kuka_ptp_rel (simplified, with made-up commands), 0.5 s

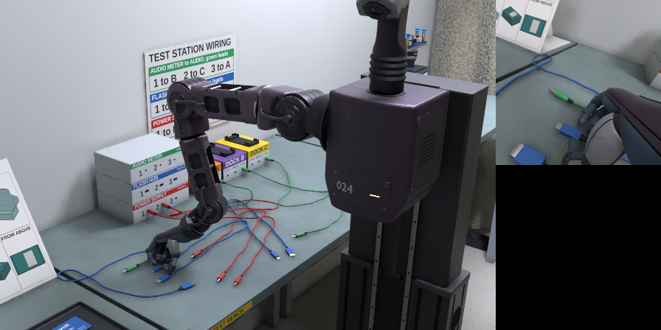R joints 5 91 -95 112 -28 -62 -153, 170 -497 851, 45 4 -89, 9 -100 0, 11, tips 14 22 90, 15 56 92, 5 36 62, -9 34 55, -18 33 50. Torso joints 771. Base. Camera 1061 496 1642, -72 -58 -37, -63 78 1

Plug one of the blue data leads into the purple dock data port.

PTP_REL {A1 0.05, A2 -0.65, A3 0.14, A4 -0.86, A5 0.14, A6 0.29, A7 -0.05}
GRIP(4.6)
SET_thumb({thumb_x 0.0, thumb_y 4.7, thumb_z -0.3})
SET_index({index_x 0.1, index_y -5.2, index_z -0.3})
